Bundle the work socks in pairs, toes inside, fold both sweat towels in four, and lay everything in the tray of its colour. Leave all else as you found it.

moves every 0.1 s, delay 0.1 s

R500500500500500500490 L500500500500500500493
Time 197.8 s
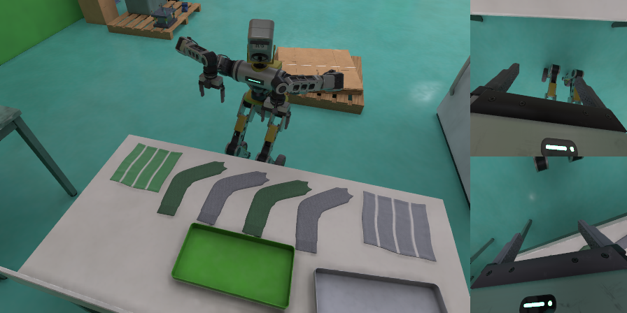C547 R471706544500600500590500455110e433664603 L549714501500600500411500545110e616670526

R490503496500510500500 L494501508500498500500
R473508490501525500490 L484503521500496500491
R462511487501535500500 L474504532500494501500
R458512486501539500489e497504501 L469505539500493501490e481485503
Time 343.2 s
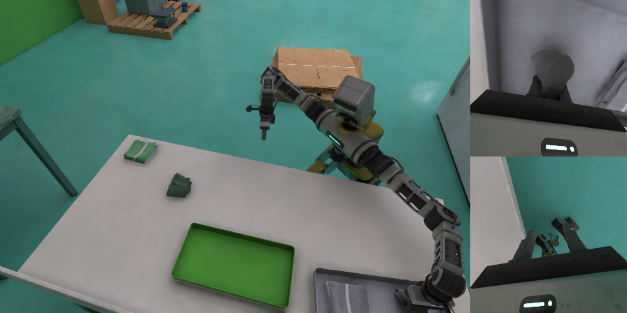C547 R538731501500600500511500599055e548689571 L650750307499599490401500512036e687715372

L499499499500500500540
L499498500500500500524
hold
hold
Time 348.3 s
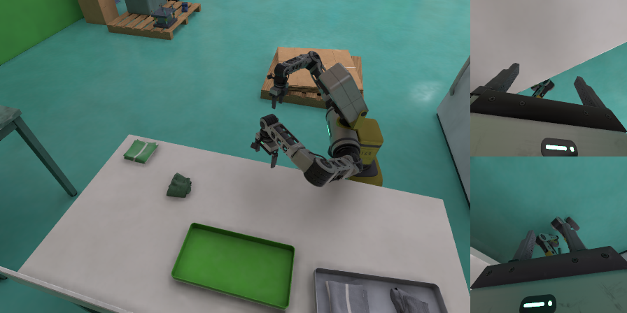C547 R562731564500600500568500573055e612689613 L536732463500600500448500586110e575683403

B500500474
B500500486
R499500499 L500500499
hold
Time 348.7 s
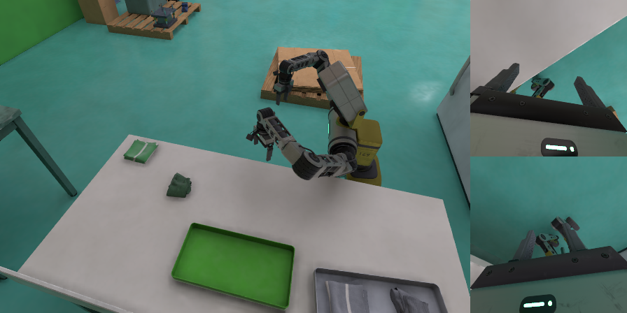C547 R568731570500600500574500567055e622689616 L534732473500600500456500590110e567683409

hold
hold
hold
B504500500
B510500500
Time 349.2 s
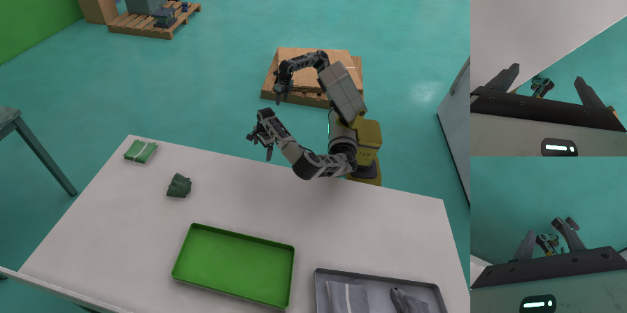C547 R567731570500600500574500568055e621689616 L534732472500600500456500590110e567683409

B517500499
B524500498
B531500498
B538500499
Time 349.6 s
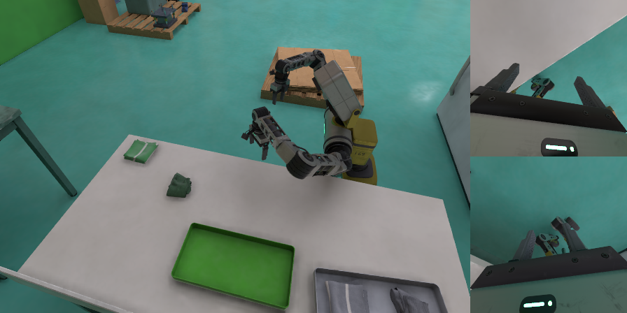C547 R561731572500600500574500567055e615689617 L527732474500600500456500590110e560683410

B544500498
B549500498
B554500497
B558500497
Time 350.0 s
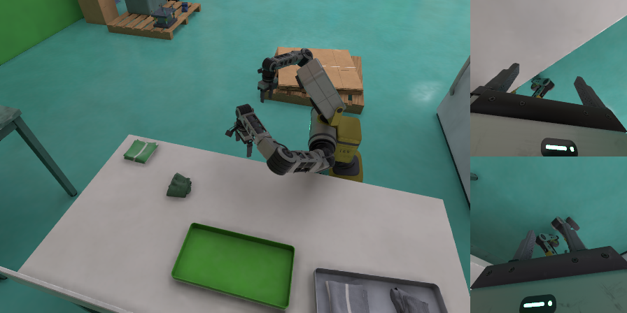C547 R543731576500600500574500567055e597689622 L509732479500600500457500590110e542683415

B562500497
B565500497
B568500497
B570499497
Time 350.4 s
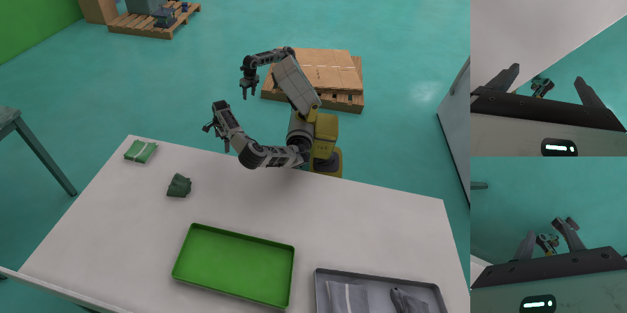C547 R517731583500600500575500566055e572689628 L482732486500600500457500590110e514683422

B571499497
B571500497
B571500497
B570500497
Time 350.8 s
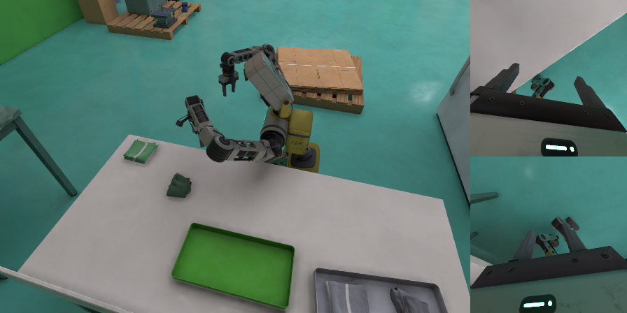C547 R488731592500600500576500566055e543689636 L451732495500600500458500591110e483683431

B568500497
B566500497
B563500497
B559500497
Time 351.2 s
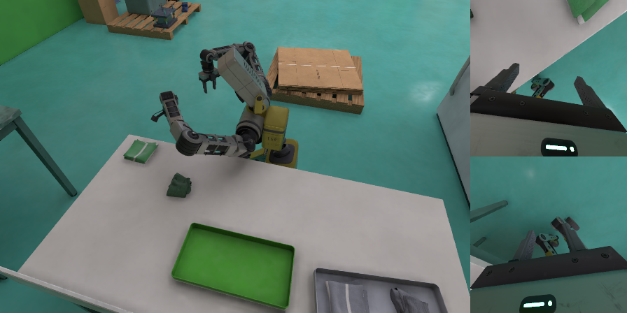C547 R459731600500600500576500565055e515689644 L422732504500600500459500591110e453683439

B554500497
B549499497
B544499498
B538500499
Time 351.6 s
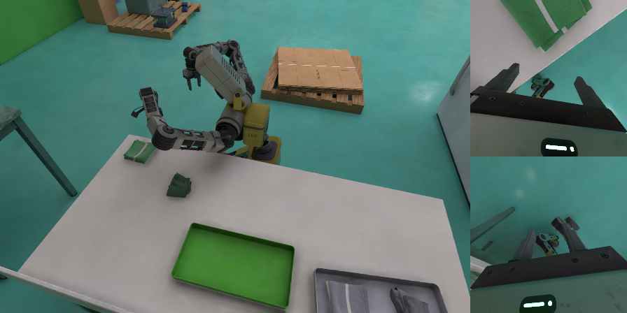C547 R436731607501600500577500564055e492689650 L398732511500600500460500592110e429683446

B532500499
B526500499
B519500499
B511500499
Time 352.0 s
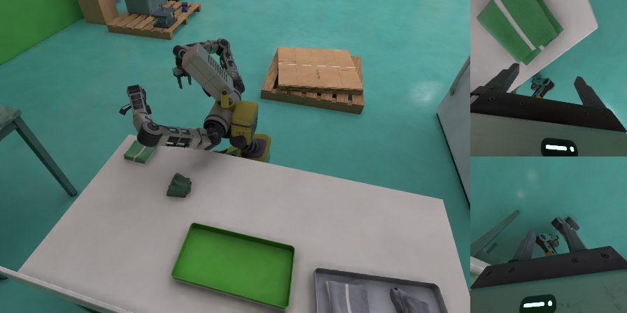C547 R422731611501600500577500564055e478689654 L384732516500600500460500592110e414683450

hold
B500500501
B500500502
B501500504
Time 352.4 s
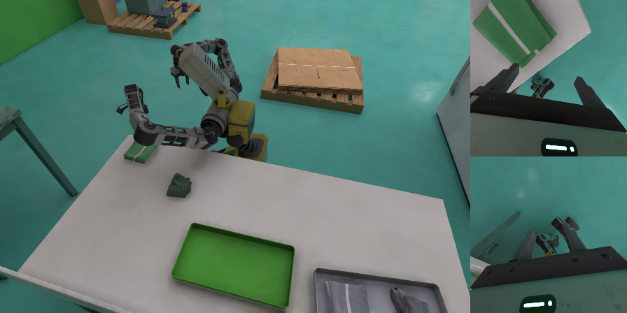C547 R420731612500600500577500564055e476689655 L381732516500600500460500592110e412683451

B501500505
B500500507
B500500508
B500500510
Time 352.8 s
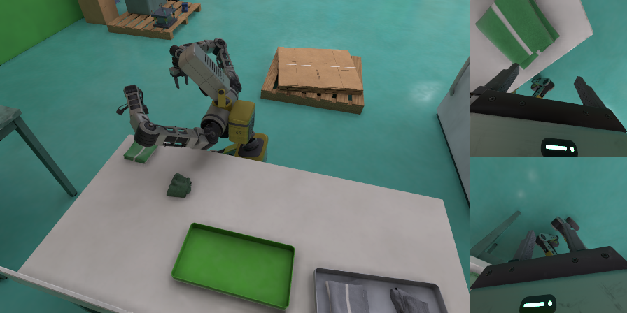C547 R418731611500600500576500565055e474689655 L382732515500600500459500591110e413683450

B500500511
B500500512
B500500513
B500500514
